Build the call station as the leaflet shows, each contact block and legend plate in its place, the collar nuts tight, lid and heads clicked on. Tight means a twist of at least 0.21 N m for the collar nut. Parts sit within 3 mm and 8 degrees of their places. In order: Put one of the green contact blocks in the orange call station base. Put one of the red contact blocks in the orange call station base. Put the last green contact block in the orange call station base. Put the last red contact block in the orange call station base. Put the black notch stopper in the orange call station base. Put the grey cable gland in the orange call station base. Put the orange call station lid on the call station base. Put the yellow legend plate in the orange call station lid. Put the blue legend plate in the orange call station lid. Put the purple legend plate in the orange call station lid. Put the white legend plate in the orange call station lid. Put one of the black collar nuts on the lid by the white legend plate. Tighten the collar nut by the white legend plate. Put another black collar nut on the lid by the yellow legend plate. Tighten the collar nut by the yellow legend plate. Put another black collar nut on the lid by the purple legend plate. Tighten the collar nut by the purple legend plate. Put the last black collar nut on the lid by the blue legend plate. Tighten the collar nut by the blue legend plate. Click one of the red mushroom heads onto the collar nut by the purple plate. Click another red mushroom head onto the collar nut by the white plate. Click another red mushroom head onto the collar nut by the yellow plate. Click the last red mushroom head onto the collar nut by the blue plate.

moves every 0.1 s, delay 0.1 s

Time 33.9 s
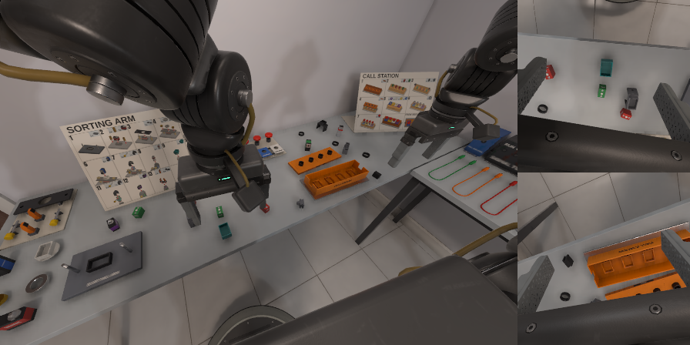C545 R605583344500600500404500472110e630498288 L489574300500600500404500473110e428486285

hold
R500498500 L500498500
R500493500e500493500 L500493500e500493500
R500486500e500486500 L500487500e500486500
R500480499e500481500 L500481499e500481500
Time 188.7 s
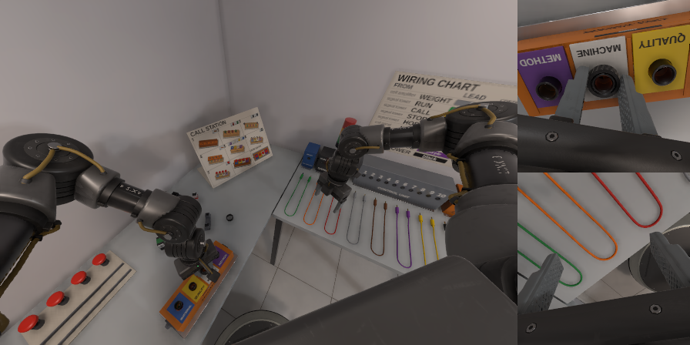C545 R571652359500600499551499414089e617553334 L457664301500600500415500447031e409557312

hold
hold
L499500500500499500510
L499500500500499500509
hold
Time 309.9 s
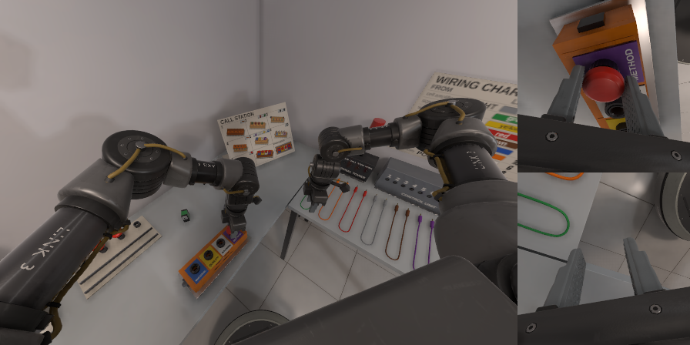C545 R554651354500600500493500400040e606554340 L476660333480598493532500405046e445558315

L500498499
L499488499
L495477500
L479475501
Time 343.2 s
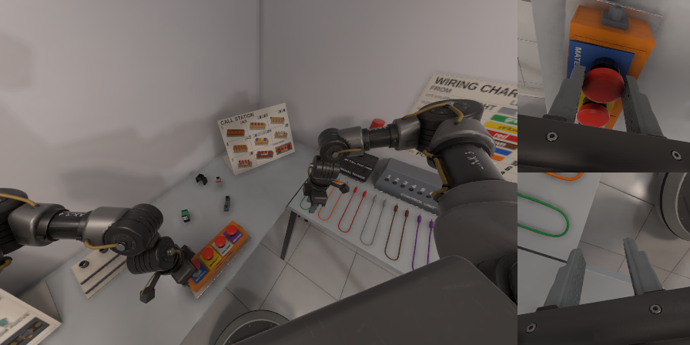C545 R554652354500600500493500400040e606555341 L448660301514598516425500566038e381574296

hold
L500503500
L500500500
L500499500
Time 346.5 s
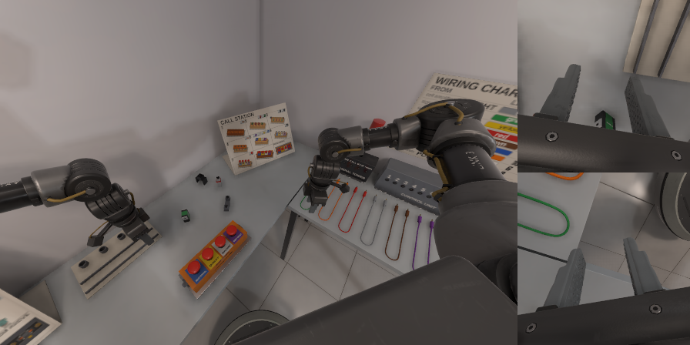C545 R554652354500600500493500400040e606554340 L404652324501600500425500566047e366558284

hold
hold
hold
hold
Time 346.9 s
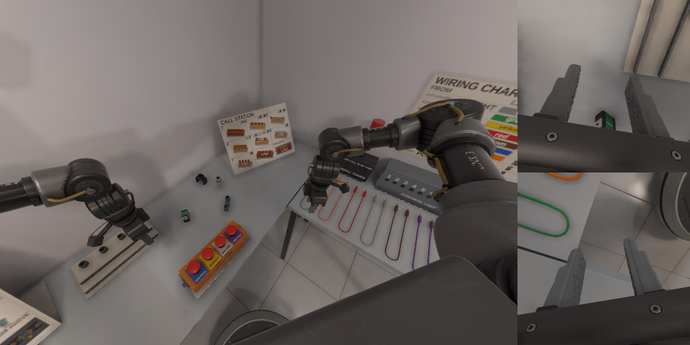C545 R554652354500600500493500400040e606554340 L404652324500600500425500566047e366558284

done
